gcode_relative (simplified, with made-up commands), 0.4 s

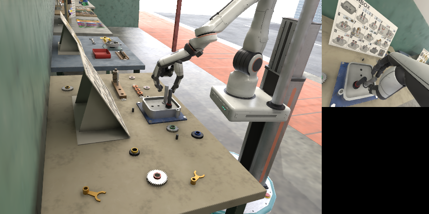R 493 100 113, 2 -1 -100, 95 -32 2, 37, tips 21 37 176, 34 95 178, 9 95 178, -14 58 89, -31 56 80. Base. Camera 725 1117 534, -18 -87 -45, -98 16 9

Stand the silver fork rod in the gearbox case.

G91 G1 X6.7 Y-7.4 Z36.4 A0.2 B0.4 C-4.0 S36.5
M100 (ring) 0.1 -0.2 2.8
M100 (little) 0.8 0.0 1.7
